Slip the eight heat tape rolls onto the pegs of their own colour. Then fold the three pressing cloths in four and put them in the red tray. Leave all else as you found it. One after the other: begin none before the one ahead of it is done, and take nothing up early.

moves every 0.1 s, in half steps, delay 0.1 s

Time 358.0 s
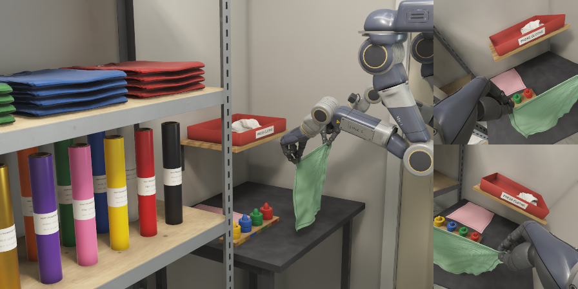C513 R595605718475596490422486561000t517540624i524550626m504546625r490543556l478542551e700590692 L562606673506596529580512441000t516457625i525450625m503455624r490457556l478458551e638588600

R514510493502498498500m501493495 L507494488495498508500
R508506498 L502496494496500504500
L500498496
L500498498500500500500
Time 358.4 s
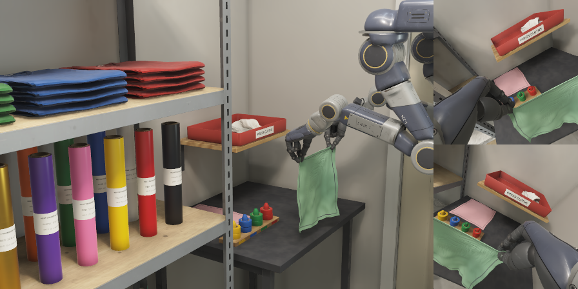C513 R598607716476597491421486559000t518540624i524551626m508546625r490543556l478542551e702589691 L563605671502597525579514441000t516457625i525450626m503455624r490457556l478458551e640587599

L500500498
hold
hold
hold
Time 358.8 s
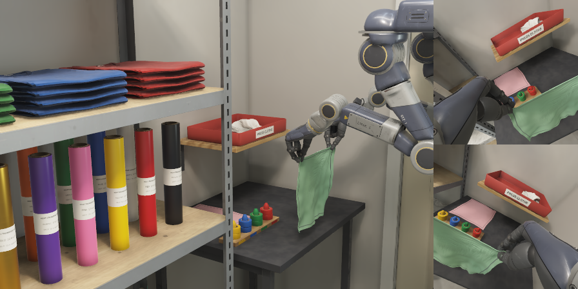C513 R598607717476597491421486559000t518540624i524551626m507546625r490543556l478542551e702589691 L563605671502597525579514441000t516457625i525450626m503455624r490457556l478458551e640587598

hold
hold
hold
hold
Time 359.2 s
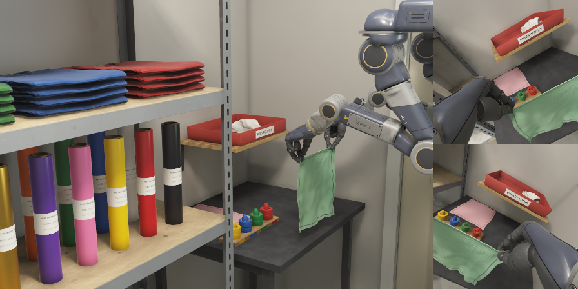C513 R598607717476597491421486559000t518540624i524551626m507546625r490543556l478542551e702589691 L563605671502597525579514441000t516457625i525450626m503455624r490457556l478458551e640587598

hold
hold
hold
hold
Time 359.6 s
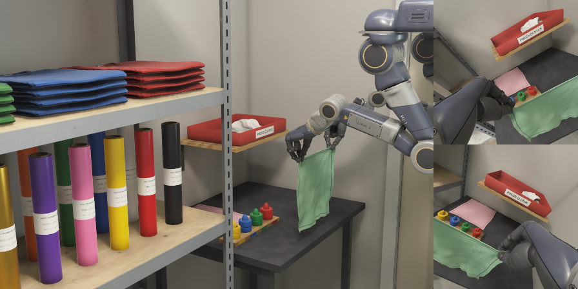C513 R598607717476597491421486559000t518540624i524551626m507546625r490543556l478542551e702589691 L563605671502597525579514441000t516457625i525450626m503455624r490457556l478458551e640587598

hold
hold
hold
hold
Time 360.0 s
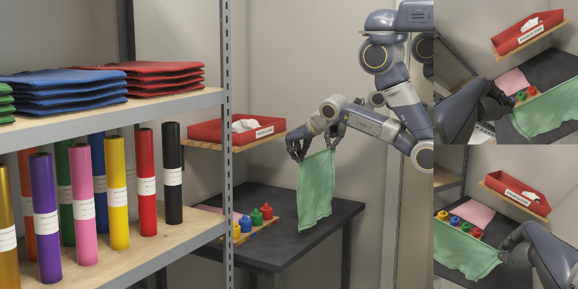C513 R598607717476597491421486559000t518540624i524551626m507546625r490543556l478542551e702589691 L563605671502597525579514441000t516457625i525450626m503455624r490457556l478458551e640587598

hold
hold
hold
hold
